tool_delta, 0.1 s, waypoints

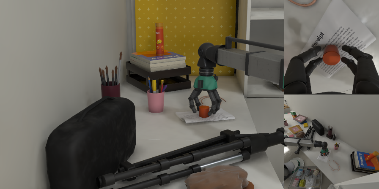R 243 566 1688, -4 100 -5, 79 0 -61, 54, tips 19 -35 147, 18 35 147, -18 35 146, -18 -35 146. Camera 592, -1 28 96, 100 3 0

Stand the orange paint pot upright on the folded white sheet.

R500500500500500500499t500499499i500500500m500500500r500500500
